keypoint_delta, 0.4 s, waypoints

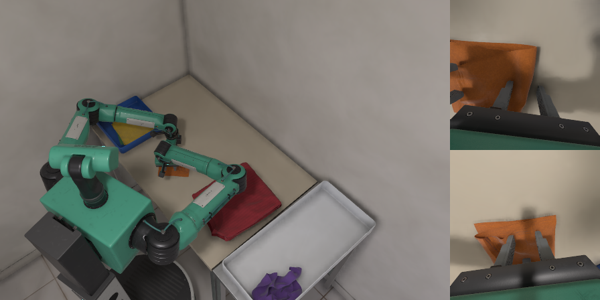R -276 1514 1064, -1 97 22, -100 0 -3, 38. L -266 1530 1183, 0 100 -4, 9 4 100, 45. Base. Camera 1543, 0 79 61, 100 0 0

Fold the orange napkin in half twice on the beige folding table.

R508506504503500499494499499 L499506500500500496500500505 B500500500
